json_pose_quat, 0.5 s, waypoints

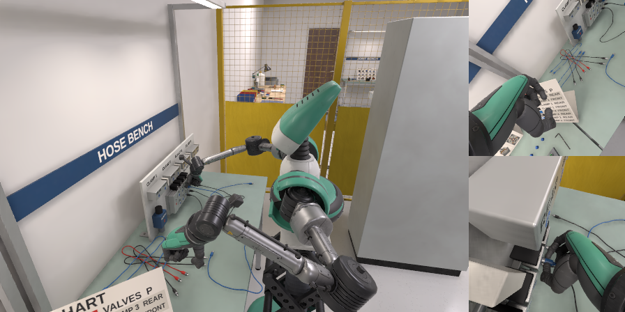R 614 -303 106, 47 21 -86, -7 -96 -28, 2, tips 15 34 107, 18 57 110, 7 45 63, -10 44 56, -22 42 51. L 291 483 380, 0 0 -100, -91 42 0, 10, tips 17 -29 107, 18 -65 108, 6 -44 74, -10 -40 66, -21 -39 60. Base. Camera 77 950 886, 18 -90 -40, -98 -20 -1
{"right": {"position": [0.614, -0.303, 0.106], "rotation": [0.127, -0.962, 0.066, -0.234], "gripper": 0.002, "thumb": [0.015, 0.034, 0.107], "index": [0.018, 0.057, 0.110], "middle": [0.007, 0.045, 0.063], "ring": [-0.010, 0.044, 0.056], "little": [-0.022, 0.042, 0.051]}, "left": {"position": [0.291, 0.483, 0.380], "rotation": [0.000, 0.538, -0.843, 0.001], "gripper": 0.010, "thumb": [0.017, -0.029, 0.107], "index": [0.018, -0.065, 0.108], "middle": [0.006, -0.044, 0.074], "ring": [-0.010, -0.040, 0.066], "little": [-0.021, -0.039, 0.060]}, "base": [0.000, 0.000, 0.000]}

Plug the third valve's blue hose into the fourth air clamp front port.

{"right": {"position": [0.614, -0.303, 0.107], "rotation": [0.128, -0.961, 0.069, -0.234], "gripper": 0.012, "thumb": [0.016, 0.028, 0.106], "index": [0.017, 0.066, 0.108], "middle": [0.007, 0.043, 0.070], "ring": [-0.010, 0.043, 0.059], "little": [-0.022, 0.041, 0.054]}, "left": {"position": [0.291, 0.483, 0.381], "rotation": [-0.001, 0.538, -0.843, -0.002], "thumb": [0.017, -0.029, 0.106], "index": [0.017, -0.065, 0.108], "middle": [0.006, -0.044, 0.075], "little": [-0.021, -0.040, 0.059]}}
